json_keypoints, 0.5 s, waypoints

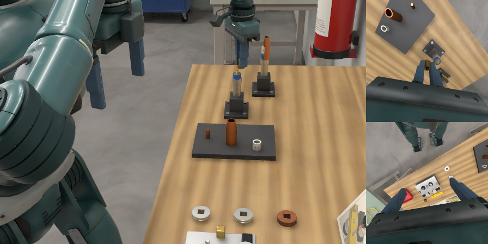R 285 -45 372, 0 0 -100, 0 100 0, 110. L 299 530 175, 0 0 -100, -71 71 0, 14. Base. Camera 667 -611 695, -38 78 -51, 91 41 -4
{"right": {"points": [285.0, -44.7, 492.2, 284.8, -109.6, 372.1, 284.9, 20.4, 372.2]}, "left": {"points": [298.1, 530.5, 294.8, 286.9, 542.3, 174.7, 310.6, 518.6, 174.9]}, "base": [0.0, 0.0, 0.000]}

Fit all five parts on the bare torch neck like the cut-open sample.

{"right": {"points": [285.0, -44.6, 492.3, 284.8, -109.5, 372.3, 284.9, 20.5, 372.3]}, "left": {"points": [277.8, 558.8, 283.2, 268.3, 568.9, 163.2, 288.1, 549.2, 163.2]}}
